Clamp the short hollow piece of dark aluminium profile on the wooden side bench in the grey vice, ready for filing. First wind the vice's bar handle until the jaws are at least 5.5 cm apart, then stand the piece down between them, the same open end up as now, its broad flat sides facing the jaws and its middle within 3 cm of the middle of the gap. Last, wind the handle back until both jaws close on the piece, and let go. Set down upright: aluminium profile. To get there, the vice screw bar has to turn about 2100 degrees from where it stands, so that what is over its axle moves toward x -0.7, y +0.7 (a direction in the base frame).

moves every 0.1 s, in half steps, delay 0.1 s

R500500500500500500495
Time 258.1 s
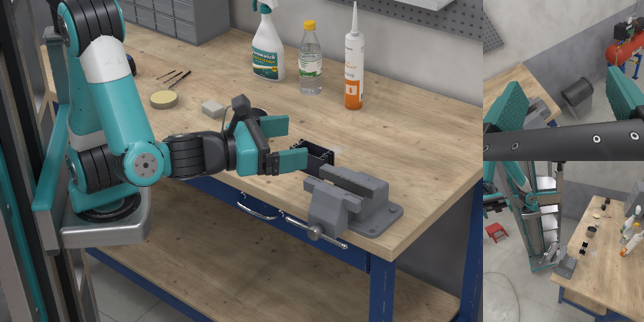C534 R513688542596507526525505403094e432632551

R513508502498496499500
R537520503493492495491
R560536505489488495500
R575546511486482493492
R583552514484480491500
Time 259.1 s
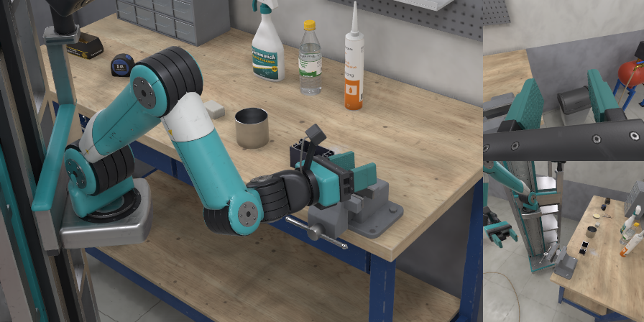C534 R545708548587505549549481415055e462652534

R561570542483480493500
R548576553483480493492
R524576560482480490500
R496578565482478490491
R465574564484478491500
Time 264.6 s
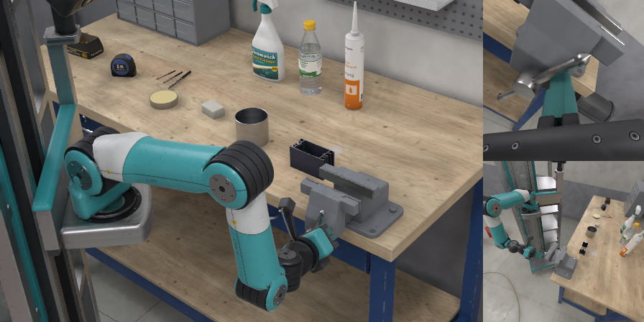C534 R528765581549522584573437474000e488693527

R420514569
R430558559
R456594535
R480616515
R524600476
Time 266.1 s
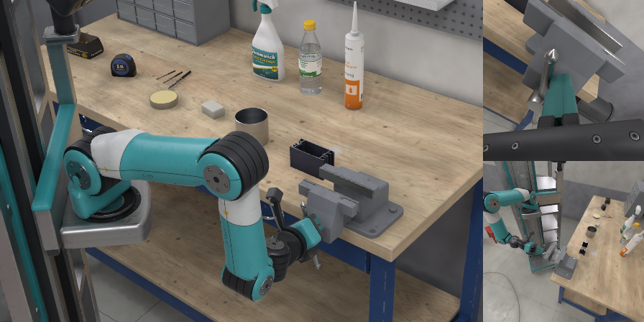C534 R522763584549522584573437474000e486689527

R437570551
R463602528
R489616505
R538590463
R566562441
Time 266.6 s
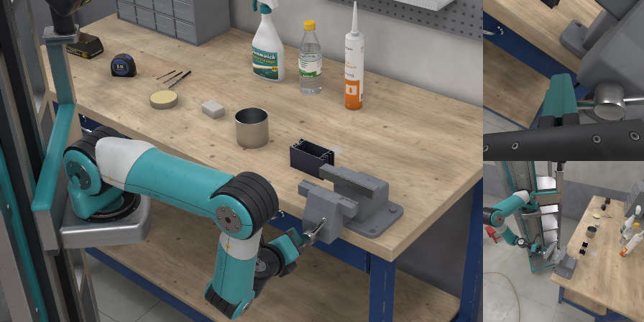C534 R514782590549520585573437473000e490708525

R577510427
R573464434
R553420452
R534402468
R521422480
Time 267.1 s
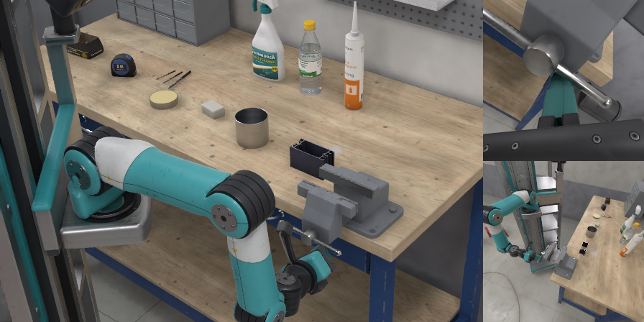C534 R528777577547522585574437475000e488706524

R506468495
hold
hold
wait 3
R499500502
hold
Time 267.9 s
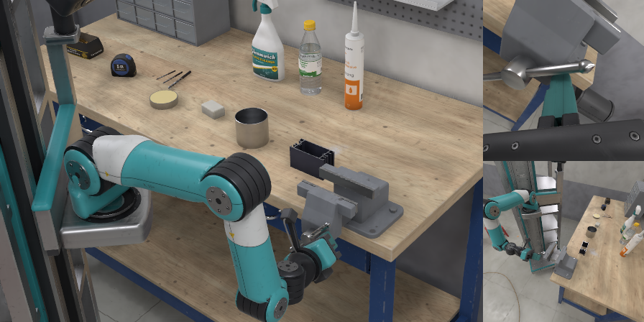C534 R530770575549521585573437474000e487697524

hold
hold
R490480508
R476460520
R451450542
R429456563
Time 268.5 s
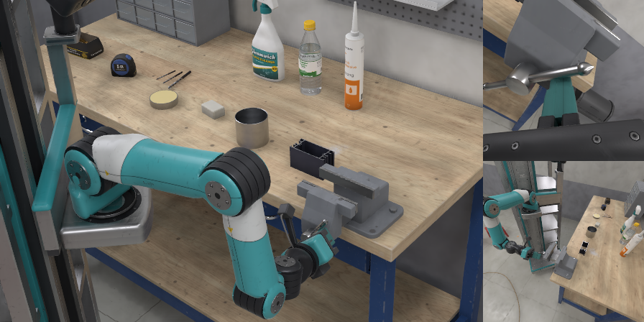C534 R528767577549522585573437474000e486693525

R416494571
R423540566
R449580542
R467608526
R503612492
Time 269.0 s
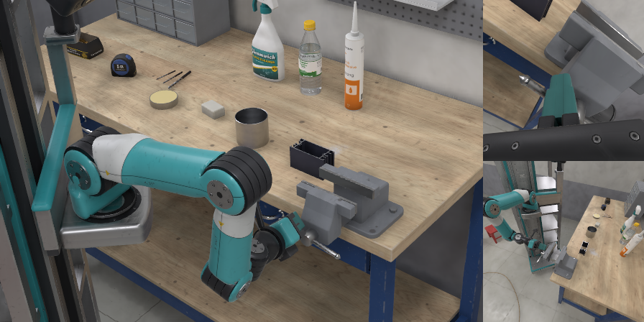C534 R513769590551520584571435472000e488698525

R545586456
R569546436
R580500427
R569450436
R548416455
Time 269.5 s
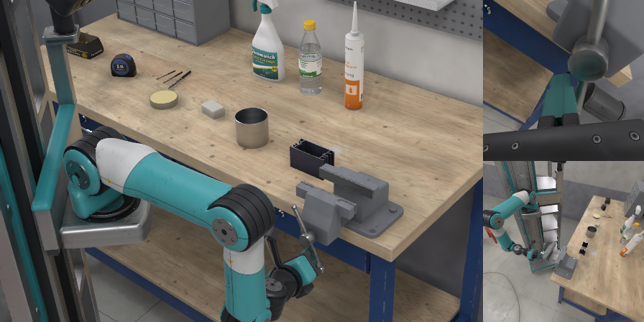C534 R523785580548520585573437474000e488712523

R520388482
R489384509
R446420546
R424450564
R422510567
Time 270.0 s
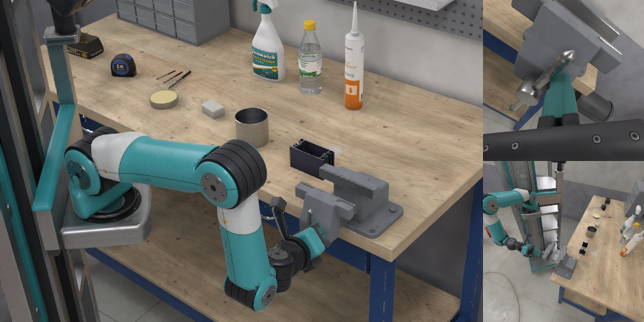C534 R523764579549522584573436474000e485689525

R431556557
R453592536
R476614517
R518604481
R553576449
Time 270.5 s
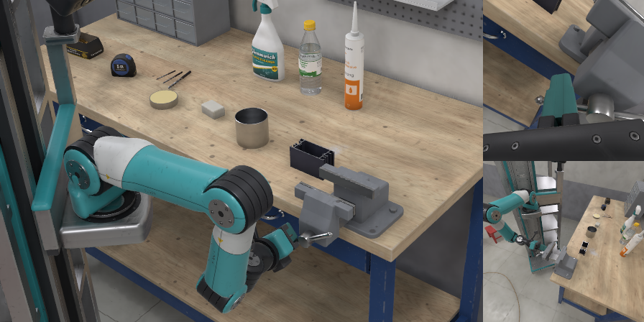C534 R510777590550520585572436473000e488706523

R574532432
R579486428
R564438442
R541408463
R510388490
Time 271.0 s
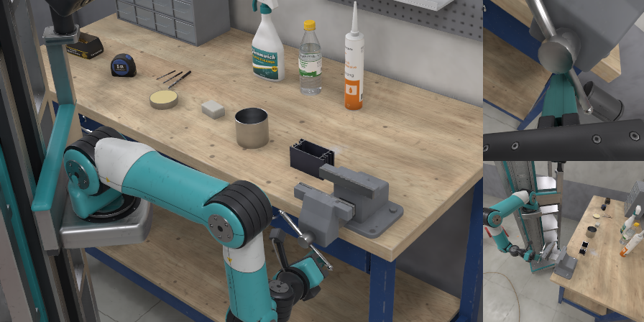C534 R525782576547522586574438475000e487708521

R476390520
R439428553
R424462564
R444488549
hold
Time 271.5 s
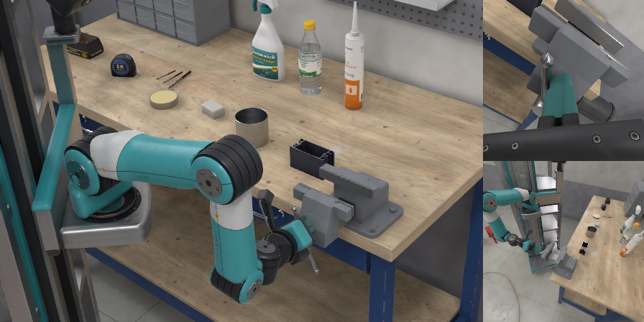C534 R517762582549521584573437474000e483688524

hold
hold
hold
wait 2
R500502497
hold
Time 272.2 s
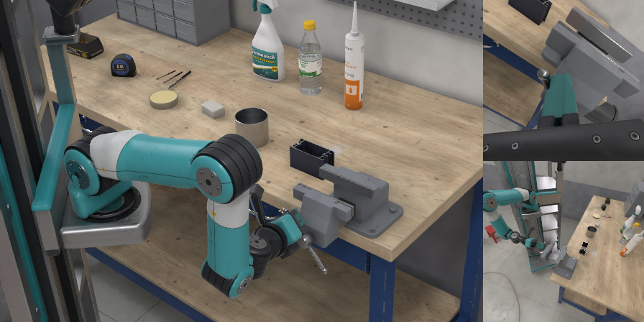C534 R514762585549521585573437474000e484688524

R500500500
hold
hold
R489498480
R480490466499502502514
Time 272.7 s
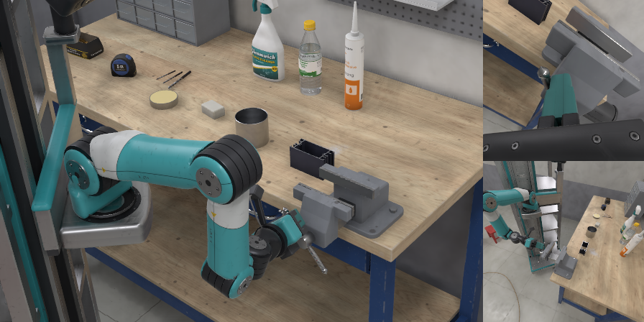C534 R514762584549521585573437474000e483688524

R478456475496508512507
R488426506493514524500
R499422540489518529500
R512436570488520531509
R523458586489520529500
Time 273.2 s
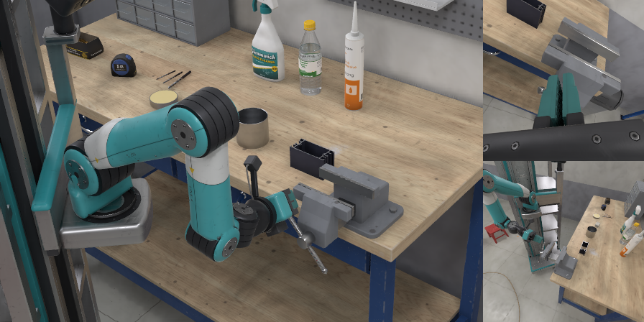C534 R511748586553534578580449468007e475668529

R528476593489518529504
R530492597489518529500
R532500601489520529504
R533508596489520529500
R534512594489520529504
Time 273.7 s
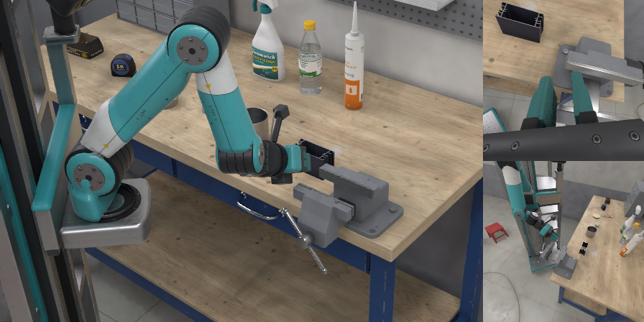C534 R519744611553556564585468458021e474648564

R536514598491522530500
R533518593491522530504
R533522593489520529500
R533526593488520531504
R534530592488520531500
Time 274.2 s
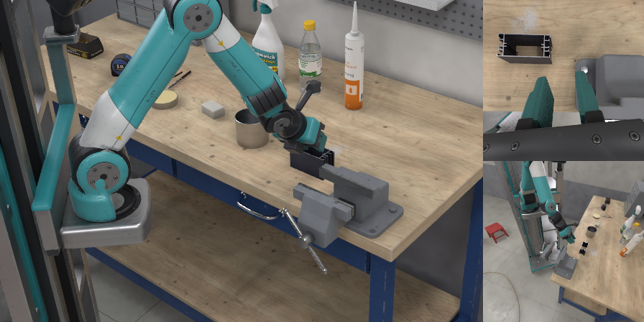C534 R528749637545575549582487445033e470645591

R532530588489520529503
R527528577490518525500
R520522558494512520500
R513514531498506510500
R504506508
